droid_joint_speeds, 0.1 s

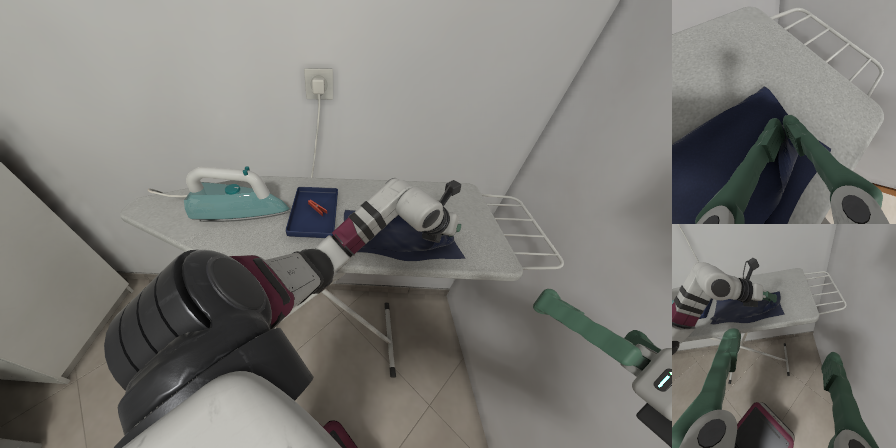R joints 44 17 137 -131 112 -144, 412 -42 1096, 61 57 -55, 48 -82 -31, 100. L joints 33 24 87 -156 73 27, 619 210 917, 72 -9 -69, 18 -93 31, 2. Torso joints 734. Camera 104 61 1386, 47 53 -70, 75 -66 0

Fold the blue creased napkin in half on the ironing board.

[0.00, 0.00, 0.00, 0.00, 0.00, 0.00, 0.00, 0.00, 0.00, 0.00, 0.00, 0.00, 0.00, 0.65, 0.000]
